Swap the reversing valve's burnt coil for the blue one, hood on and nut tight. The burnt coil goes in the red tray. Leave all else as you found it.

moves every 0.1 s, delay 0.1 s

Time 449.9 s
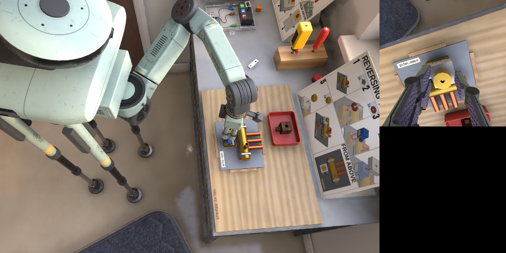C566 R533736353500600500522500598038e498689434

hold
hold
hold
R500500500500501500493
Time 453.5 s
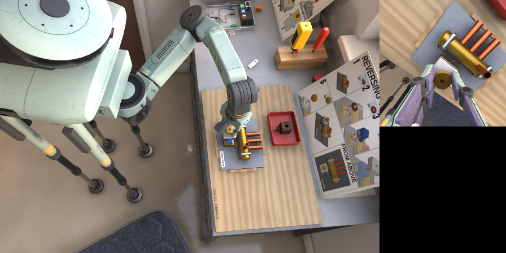C566 R534736353500600500567500426027e505699434

R498500499500520500500e496493501
R498500499500520500500
R498500499500520501500e503505499
R498500499500520501500e498496500
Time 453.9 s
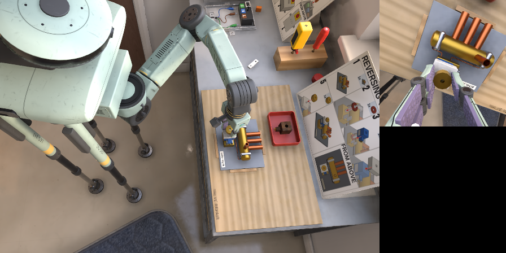C566 R534736352501600500542500409027e504698435

R499500499500521501500e497494500
R499500500500521501500
R499500500500521501500
R499500500500520500500e503503499
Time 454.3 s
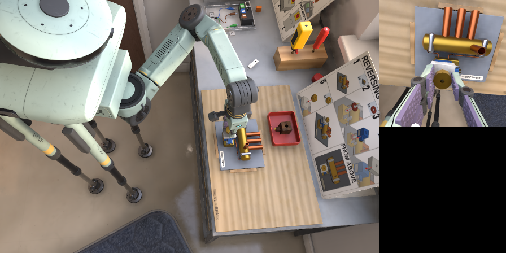C566 R534736352500600500514500401027e504698435

R499500500500520500500e496493500
R499500500500520500500
R499500500500520500500
R499500500500520501500e502501499
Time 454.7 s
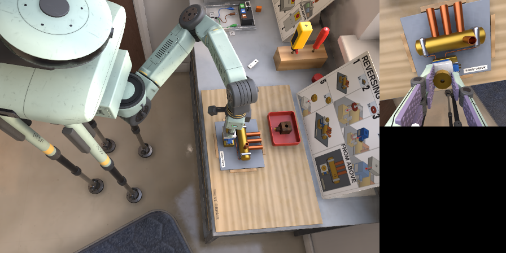C566 R534736352501600500485500401027e504698435

R499500500501520501500e496492500
R499500500500520500500
R499500500500521500500e502504500
R499500500500520500500
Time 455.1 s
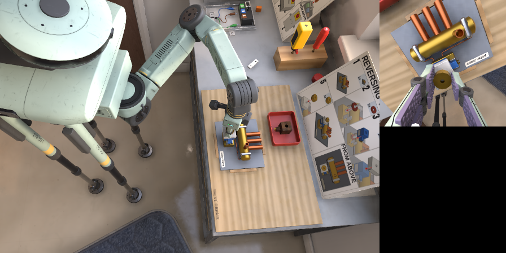C566 R534736352500600500457500410027e504698434

R499500500501520500500e504505499
R499500500501520500500e498496500
R500500500500514500500e495491501
hold
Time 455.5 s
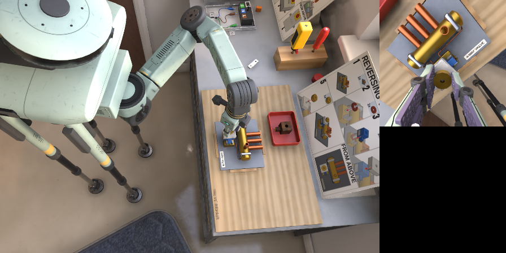C566 R534736352500600500433500425027e505699434

hold
hold
R500500500500500500515
R500500500500500500514
hold
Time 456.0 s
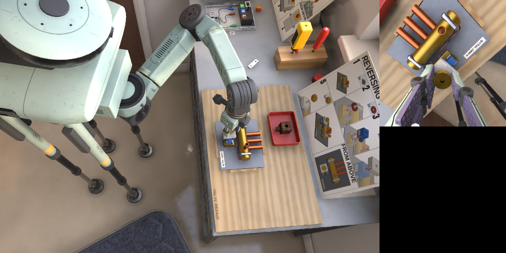C566 R534736352500600500432500427028e504698434

hold
hold
hold
R500500500500493500500
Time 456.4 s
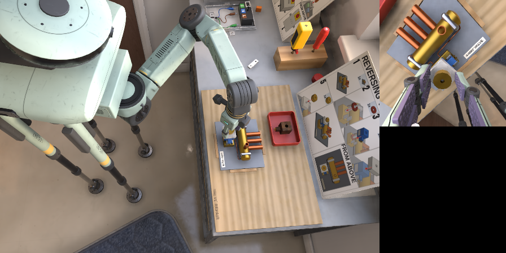C566 R534736352500600500432500427042e504698434

R500500501500478500500
R500500501500464500500
R499500500500458500500e485476500
R500500500500458500500e489483499
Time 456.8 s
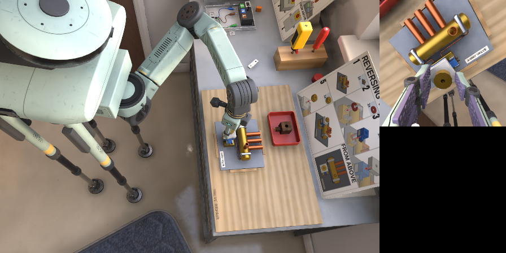C566 R534736352500600500455500411041e502694435

R500500500500458500500e495493499
R500500500499459500500e499500500
R500499500500458500500e499500501
R500499500500457500500e503505501
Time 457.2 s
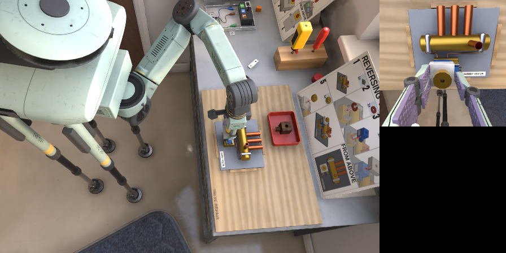C566 R534736352500600500513500401041e499690434

R500500500500458500500e500501500
R500500500500458500500e501502501
R499500501500458500500e498498501
R500500500500457500500e501502501
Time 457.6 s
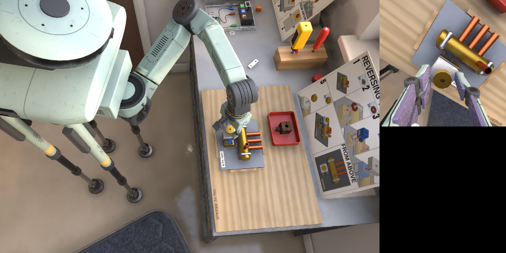C566 R534736352500600500568500427041e499690434

R500501500500458500500e498497500
R500500500500458500500e501502500
R500500501500457500500e498497500
R500500500500458500500e501502501
